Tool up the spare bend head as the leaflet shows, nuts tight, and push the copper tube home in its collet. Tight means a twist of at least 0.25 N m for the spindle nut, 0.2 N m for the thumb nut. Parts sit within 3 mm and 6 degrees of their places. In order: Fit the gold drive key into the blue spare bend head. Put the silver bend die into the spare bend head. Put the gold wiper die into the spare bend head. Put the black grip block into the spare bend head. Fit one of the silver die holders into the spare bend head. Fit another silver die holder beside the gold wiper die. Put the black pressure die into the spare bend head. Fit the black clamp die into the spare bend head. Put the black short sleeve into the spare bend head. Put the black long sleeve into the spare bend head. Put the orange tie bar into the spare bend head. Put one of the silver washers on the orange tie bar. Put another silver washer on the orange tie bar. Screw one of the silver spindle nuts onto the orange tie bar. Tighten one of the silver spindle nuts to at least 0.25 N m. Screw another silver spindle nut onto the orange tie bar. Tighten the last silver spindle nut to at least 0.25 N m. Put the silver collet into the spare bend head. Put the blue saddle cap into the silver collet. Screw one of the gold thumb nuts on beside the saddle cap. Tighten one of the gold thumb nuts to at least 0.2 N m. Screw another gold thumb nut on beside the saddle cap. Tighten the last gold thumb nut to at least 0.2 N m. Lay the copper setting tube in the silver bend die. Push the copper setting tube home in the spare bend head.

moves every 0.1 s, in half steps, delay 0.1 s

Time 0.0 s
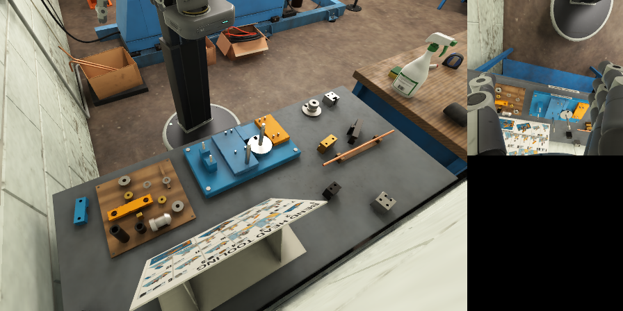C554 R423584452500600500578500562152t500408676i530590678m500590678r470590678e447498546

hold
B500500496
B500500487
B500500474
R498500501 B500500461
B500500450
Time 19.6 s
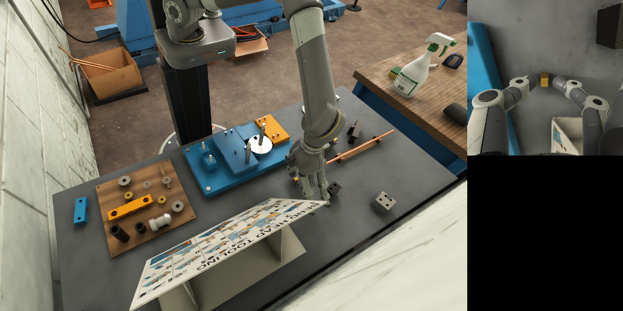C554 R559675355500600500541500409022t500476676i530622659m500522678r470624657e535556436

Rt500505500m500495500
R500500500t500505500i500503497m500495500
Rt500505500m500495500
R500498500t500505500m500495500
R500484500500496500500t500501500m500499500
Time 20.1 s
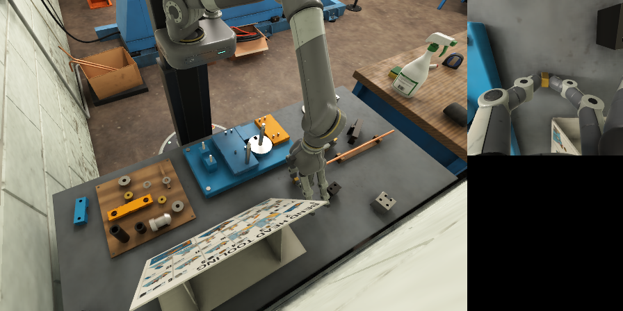C554 R559675355500600501541501409009t500483676i530621661m500515679r470624657e535556436

R496466505500490500500t500506497i500502498m500490495r500498502
R484450517502484499500t500512494i500499501m500480490r500493506
R474442532504476500500t500517492i500495504m500474487
R459434547506468499500i500493505r500492506
R451428557506460499500i500492506r500492506
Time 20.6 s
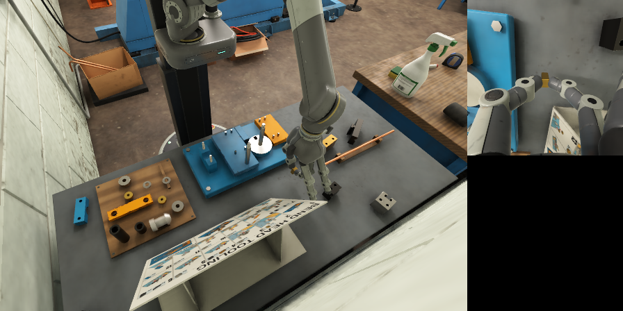C554 R554661362501600503558502418006t500484675i530615665m500514677r470617663e529542441

R447426562508456498500i500492505r500492506
R445426563508452498500i500492505r500492505e442420535
R444426561507448496500i500494504r500492505e437424535
R444426561509448495500i500493504r500492505
R445426563509446495500r500492505
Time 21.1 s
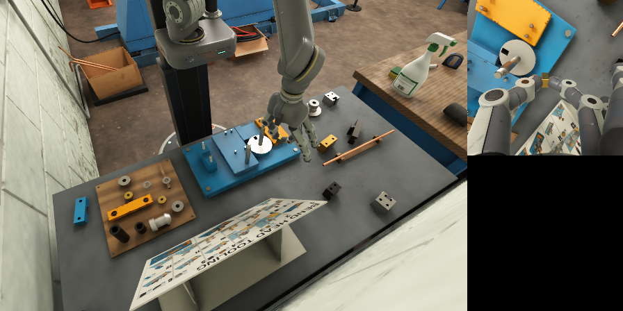C554 R539641379503600508589501454006t500484675i530605672m500514677r470605671e511518452

R445432563509444495500i500497502r500493504
R450454556511442494500i500497501
R456484546510438493500
R469530532511438490500
R479568520510442488500i500497501r500498501
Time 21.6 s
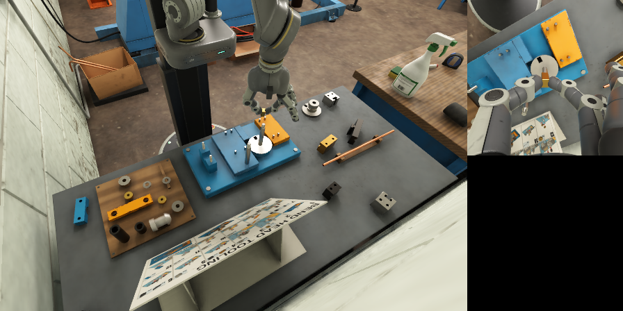C554 R526633393504598517599494510006t500484675i530599675m500514677r470599675e495508455

R490590507507454492500i500496502e530532455
R497590499505464493500e536538452
R500580500503472492500e528534454
R499564498501480493500
R498546501500488496500
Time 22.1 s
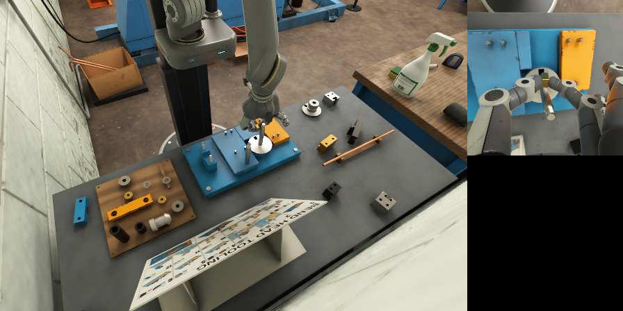C554 R525658394504597524589486543006t500484675i530595676m500514677r470597676e502517442

R500532500501492497500
R500516500
R500504500
hold
hold
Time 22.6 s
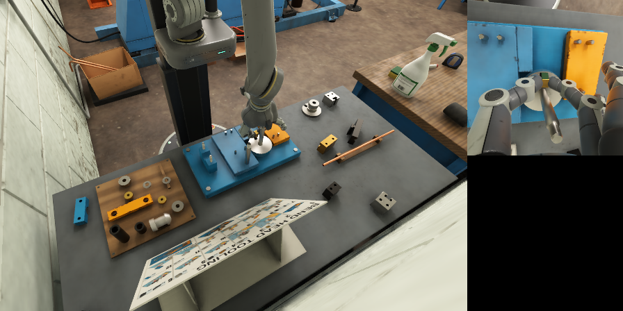C554 R525661394504597524588485545006t500484675i530595676m500514677r470597676e503519440

R500500500499500498500
R499502498499502494500
R498504496502502490500
R498508496501502493500
R499508498
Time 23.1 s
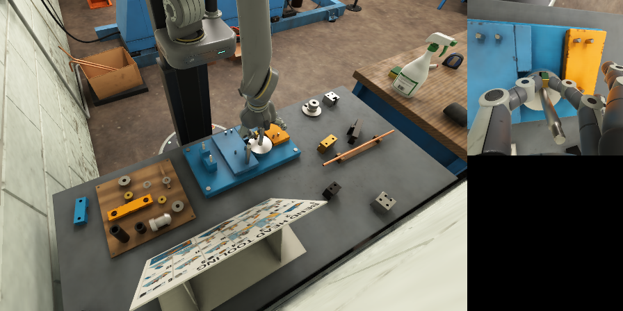C554 R525662393510597524588480544006t500484675i530595676m500514677r470597676e501519438

R499504498
R500502496
R499500494
R497500495
R499502498496500500500
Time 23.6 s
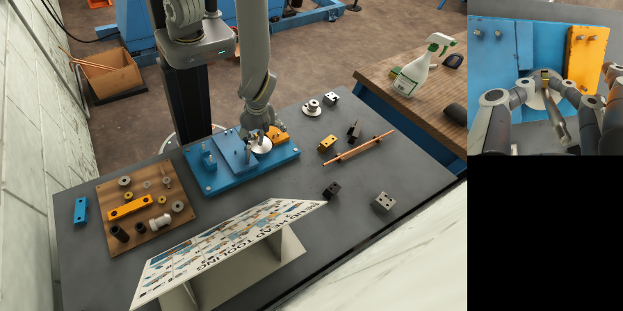C554 R525663392510597523588481544006t500484675i530595676m500514677r470597676e501520437

R500504504489500501500
R501506511480500504500
R504508512473500505500
R502508512475500504500
R501508511478500505500
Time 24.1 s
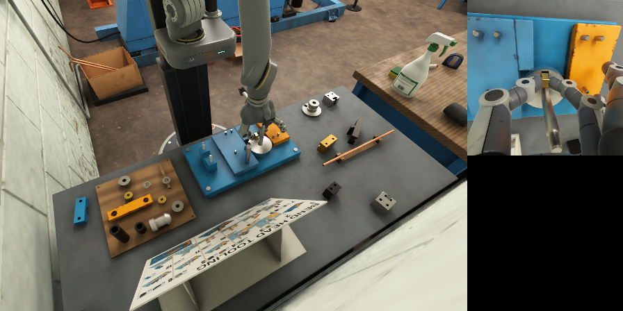C554 R525663394507600506588491546005t500485675i530595676m500514677r470597676e502515446

R501508506
R502510504496498502500
hold
R499500498500500500500
R502500499
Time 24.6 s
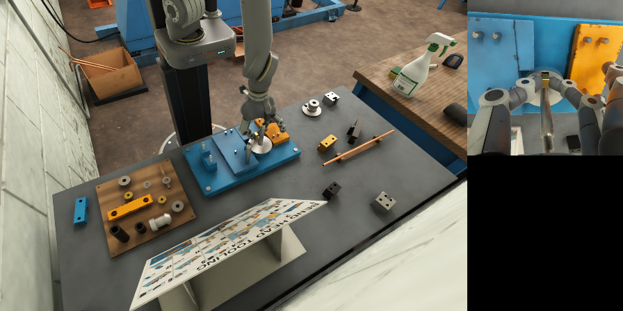C554 R525663394506600500588495547005t500485675i530595676m500514677r470597676e502514449

hold
R500502500
hold
hold
R501498502
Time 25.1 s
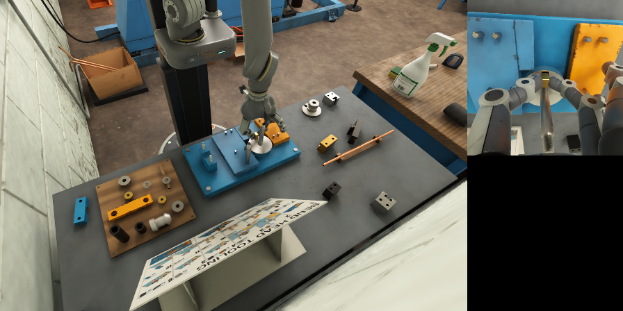C554 R525663395506600500588495547005t500485675i530595676m500514677r470597676e502514449

R501494502
R500494500
hold
hold
hold
R500500500504500500500
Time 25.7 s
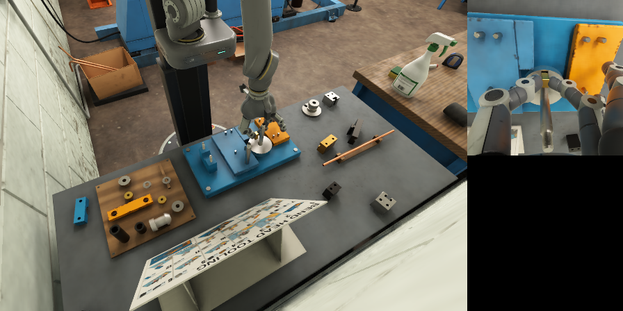C554 R525662395506600500588495547005t500485675i530595676m500514677r470597676e502513450

R499498498510500497500
R497498495513500495500
R497500495515500494500
R498500496517500493500
R498500496517502493500
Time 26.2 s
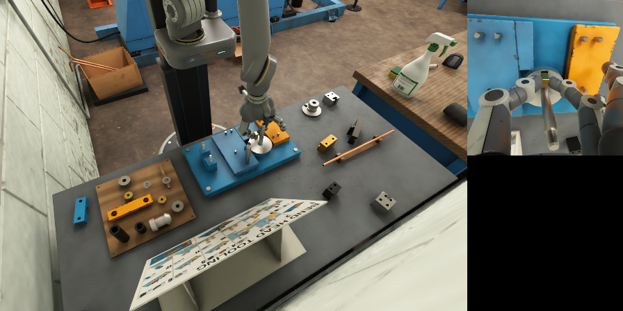C554 R525662394509599511588487546005t500485675i530595676m500514677r470597676e500516443

R498498496515502494500
R496498497515500494500
R498500496512500496500
R498506496
R499506498502502499500
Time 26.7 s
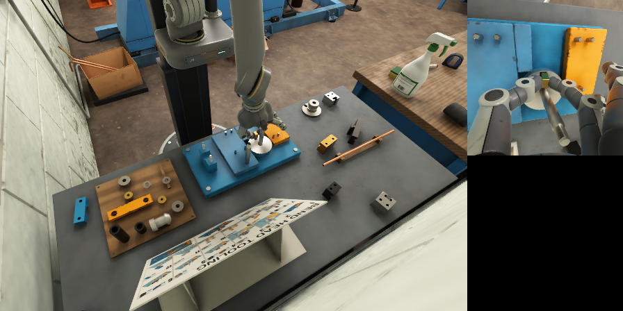C554 R524662393514596523587477543005t500485675i530595676m500514677r470597676e498518437

R499502498
R497500495
R497502495
R500502496498500501500
R500502500492500502500
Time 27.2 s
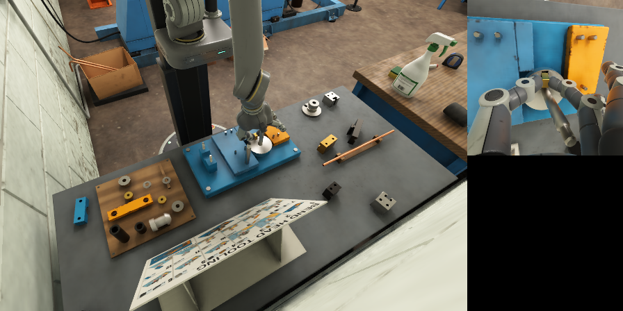C554 R524663393514596523588477542005t500485675i530595676m500514677r470597676e498519436

R501506506483500502500
R502508512477498503500
R502508512473498505500
R504510512476500506500
R501510511482500505500
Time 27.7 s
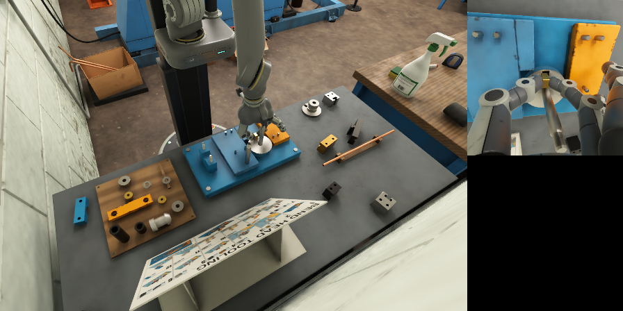C554 R525663394511599505588488546005t500485675i530595676m500514677r470597676e499514446

R501512506
Rt500513495
R500500500
hold
hold
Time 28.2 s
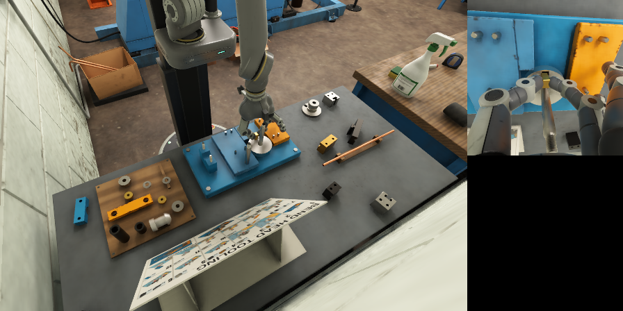C554 R525663394509600500588492547006t500485675i530595676m500514677r470597676e499513448

hold
hold
hold
R501498502
R499492503
